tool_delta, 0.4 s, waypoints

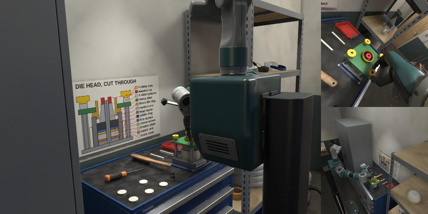R 128 330 1153, 0 100 0, 54 0 84, 11, tips 9 28 124, 16 64 125, 7 45 63, -10 43 56, -22 42 51. Base. Camera 496, -1 16 99, 100 4 0

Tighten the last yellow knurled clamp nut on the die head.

R499500497500500503512t504491500i500509500m500499508r500498506l500498504 B500500500
